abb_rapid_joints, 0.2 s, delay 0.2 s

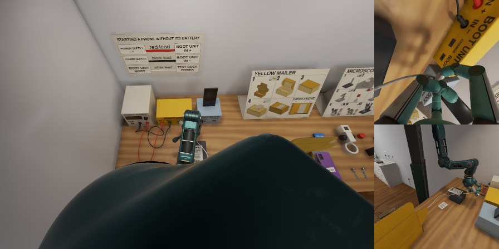R joints 51 9 95 -1 -107 -11, 366 -323 97, 46 -38 -80, 62 -51 60, 25, tips 0 28 103, 16 9 138, -14 8 137. Torso joints 752. Base. Head -42 62. Camera 78 -43 868, 35 -31 -88, -67 -74 0
MoveAbsJ [50.6,8.9,95.1,-0.5,-106.9,-11.1], vmax, fine, tool0;
g_MoveTo 25.3;
Set_thumb [0.0,28.2,103.1];
Set_index [15.6,9.0,137.6];
Set_middle [-14.3,8.3,136.8];
Set_torso [751.9];
Set_base [0.0,0.0,0.0];
Set_head [-41.9,61.9];

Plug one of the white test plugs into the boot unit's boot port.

MoveAbsJ [50.6,8.9,95.7,-0.6,-107.6,-11.1], vmax, fine, tool0;
g_MoveTo 10.2;
Set_thumb [0.0,28.2,103.2];
Set_index [4.8,3.1,129.3];
Set_middle [-4.9,3.2,129.3];
Set_torso [732.1];
Set_head [-41.8,61.9];
